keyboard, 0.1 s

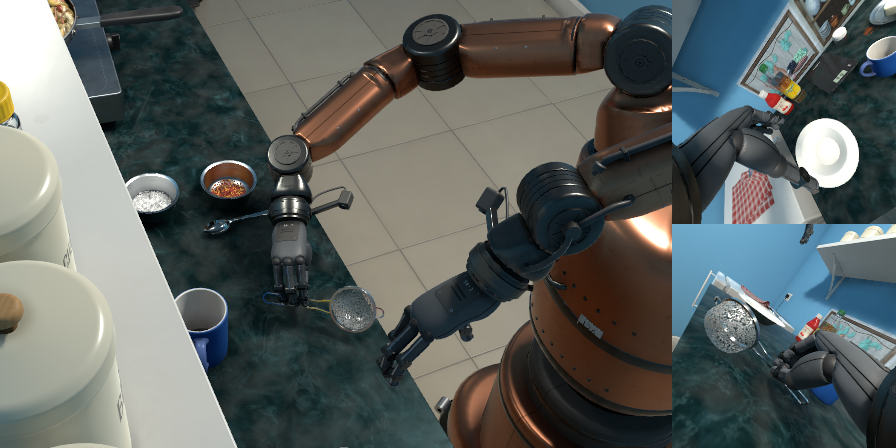R 26 1068 847, 19 82 -54, -17 -51 -84, 0, tips 14 36 103, 17 47 105, 4 46 104, -11 43 102. L 153 785 563, 0 100 0, 91 0 42, 81, tips 13 10 103, 18 -89 104, 3 -89 105, -11 -90 102. Camera 1924, 5 73 68, 100 -7 0

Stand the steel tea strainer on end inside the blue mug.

R> a4 r18 s2 j2
